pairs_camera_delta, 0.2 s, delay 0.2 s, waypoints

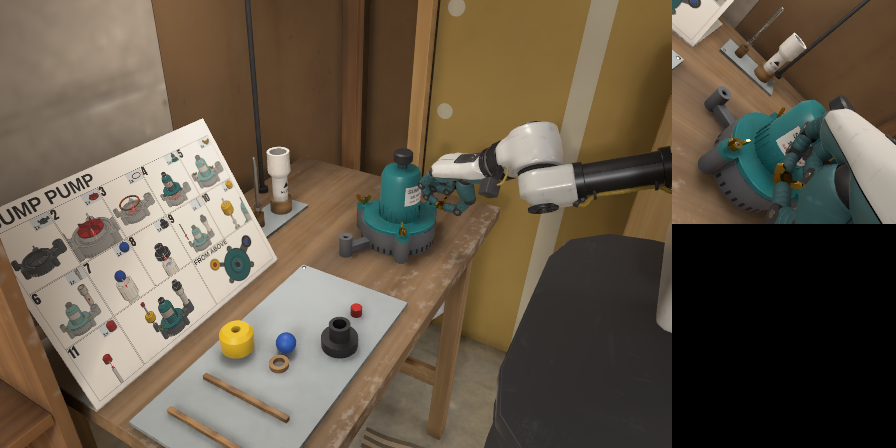R 192 -31 984, -11 67 74, -79 -51 34, 3, tips 17 34 106, 19 58 108, 6 45 63, -10 42 56, -22 41 51. Base. Camera 1410, 0 -85 -52

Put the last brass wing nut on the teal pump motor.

position x=+25 y=-46 z=+57 rotation rx=-1.7 ry=+7.2 rz=-3.7 grip=-3 thumb thumb_x=+1 thumb_y=+3 thumb_z=-1 index index_x=+1 index_y=-5 index_z=-2 middle middle_x=+0 middle_y=+0 middle_z=+0 ring ring_x=+0 ring_y=-1 ring_z=+1 little little_x=+1 little_y=-1 little_z=+1 | base forward=+0 left=+0 turn_left=-0.1
